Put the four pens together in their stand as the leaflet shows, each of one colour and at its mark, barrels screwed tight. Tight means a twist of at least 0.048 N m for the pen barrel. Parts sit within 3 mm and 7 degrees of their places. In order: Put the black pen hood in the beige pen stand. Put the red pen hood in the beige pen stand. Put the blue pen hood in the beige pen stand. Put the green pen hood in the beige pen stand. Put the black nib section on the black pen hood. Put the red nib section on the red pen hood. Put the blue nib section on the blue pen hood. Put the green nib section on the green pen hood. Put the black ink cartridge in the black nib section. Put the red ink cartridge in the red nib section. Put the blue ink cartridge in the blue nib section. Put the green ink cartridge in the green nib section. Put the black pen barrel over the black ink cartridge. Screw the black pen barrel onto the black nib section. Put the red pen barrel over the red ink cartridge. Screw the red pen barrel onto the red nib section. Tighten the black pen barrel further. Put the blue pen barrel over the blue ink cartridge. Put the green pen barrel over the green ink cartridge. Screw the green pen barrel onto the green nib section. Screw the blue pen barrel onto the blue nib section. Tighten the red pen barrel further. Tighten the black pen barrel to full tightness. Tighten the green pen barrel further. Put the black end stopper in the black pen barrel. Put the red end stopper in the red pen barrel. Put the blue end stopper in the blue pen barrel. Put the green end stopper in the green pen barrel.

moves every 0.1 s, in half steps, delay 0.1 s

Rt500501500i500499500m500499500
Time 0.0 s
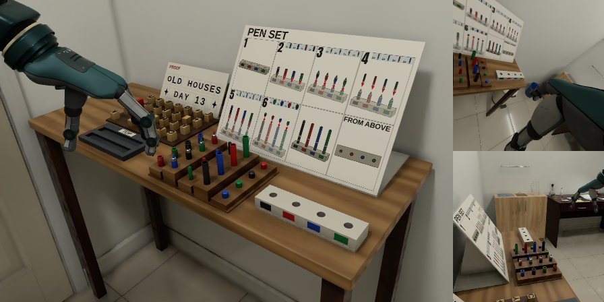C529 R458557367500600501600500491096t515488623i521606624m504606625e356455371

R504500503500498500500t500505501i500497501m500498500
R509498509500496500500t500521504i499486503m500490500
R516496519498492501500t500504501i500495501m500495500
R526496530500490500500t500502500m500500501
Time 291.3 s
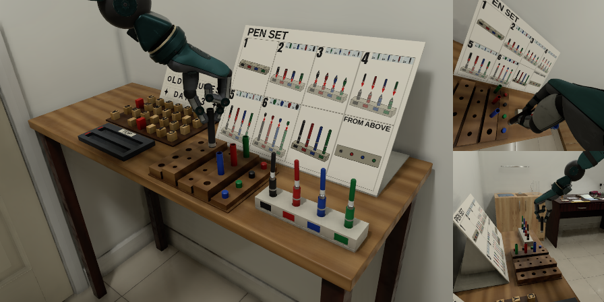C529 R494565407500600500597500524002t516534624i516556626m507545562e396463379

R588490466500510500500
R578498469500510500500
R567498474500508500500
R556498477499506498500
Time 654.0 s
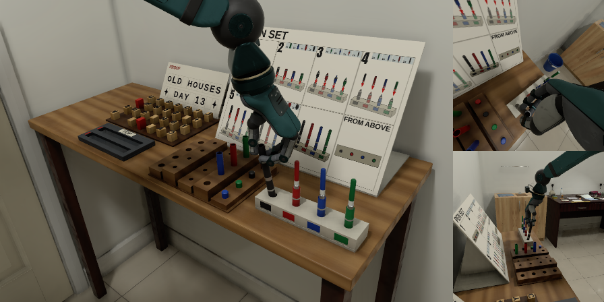C529 R512581398467589531582543463005t513536622i525558625m505555623e425483379

R496506497504514503500
R496506497504514503500
R496506497504514503500
R496506497502514504500
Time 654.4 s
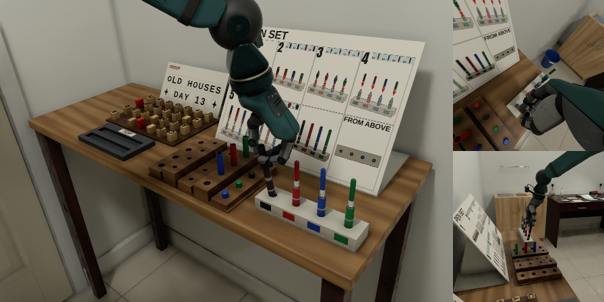C529 R512581398470588536579544457005t513536622i525558625m505555623e424483379

R496508497502514504500
R496508497504514503500
R495508498504524505500
R495508498506530504500
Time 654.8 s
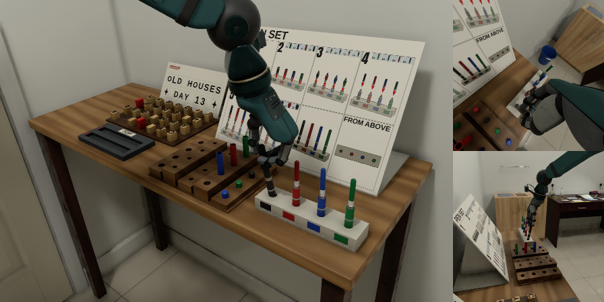C529 R512581398474587541574546450005t513536622i525558625m505555623e424482378

R495508498506528504500
R495506498504520505500
R496506497504516503500
R496506497504514503500
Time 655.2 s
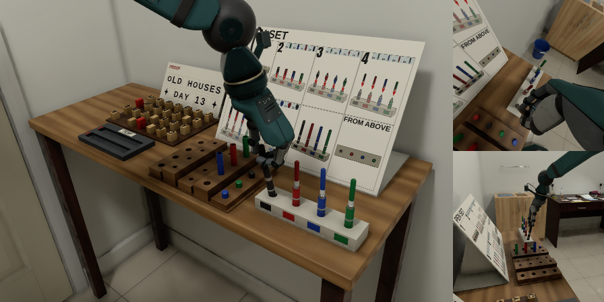C529 R512581398480585548564548440005t513536622i525558625m505555623e423481378

R495506498502514504500
R496506500502512504500
R497506499502508504500
hold
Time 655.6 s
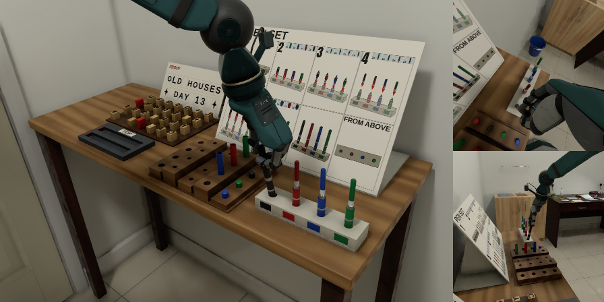C529 R512581397484585551560549437005t513536622i525558625m505554623e423481378

hold
hold
hold
hold
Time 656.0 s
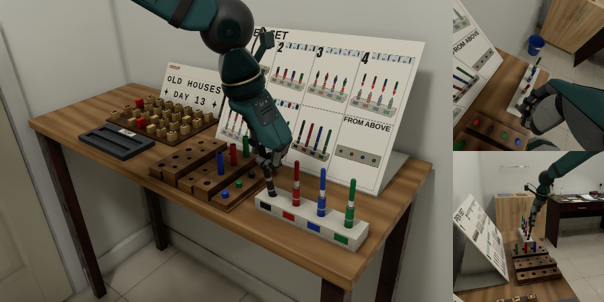C529 R512581397485584551559550436005t513536622i525558625m505554623e423481378

hold
hold
hold
hold
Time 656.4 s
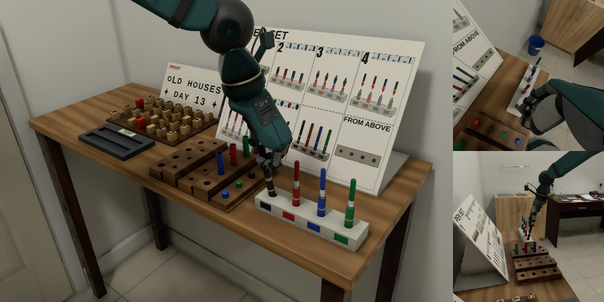C529 R512581397485584551559550436005t513536622i525558625m505554623e423481378

hold
hold
hold
hold
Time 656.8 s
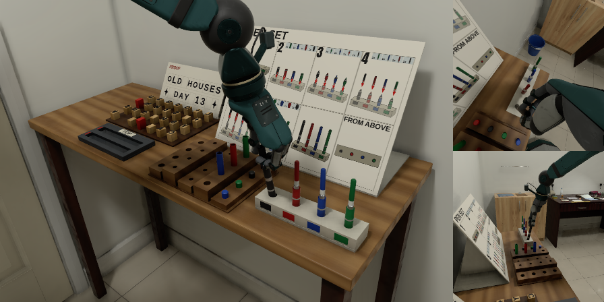C529 R512581397485584551559550436005t513536622i525558625m505554623e423481378

hold
hold
hold
hold
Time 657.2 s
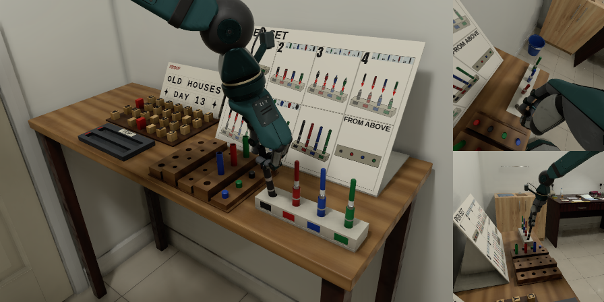C529 R512581397485584551559550436005t513536622i525558625m505554623e423481378

hold
hold
hold
hold
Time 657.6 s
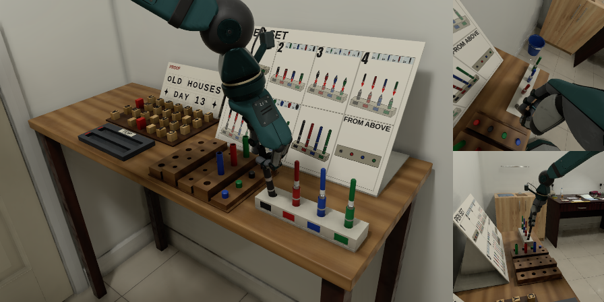C529 R512581397485584551559550436005t513536622i525558625m505554623e423481378

hold
hold
hold
hold
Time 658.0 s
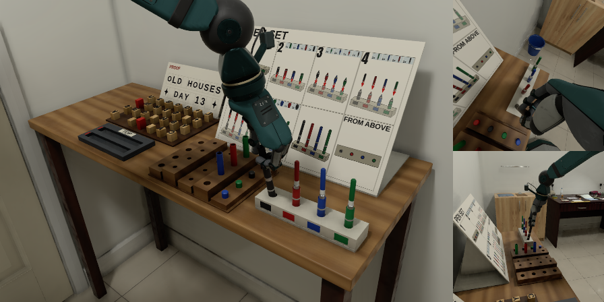C529 R512581397485584551559550436005t513536622i525558625m505554623e423481378

hold
hold
hold
hold
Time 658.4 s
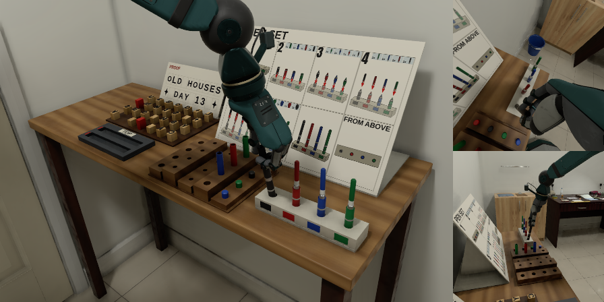C529 R512581397485584551559550436005t513536622i525558625m505554623e423481378

hold
hold
hold
hold
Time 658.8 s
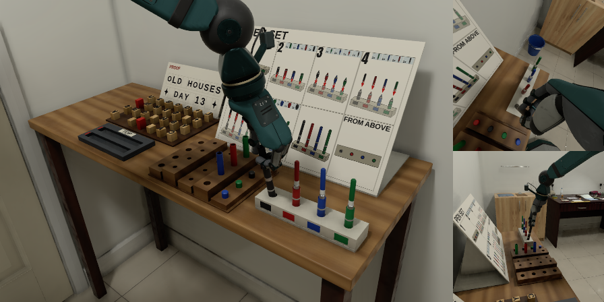C529 R512581397485584551559550436005t513536622i525558625m505554623e423481378

hold
hold
hold
hold
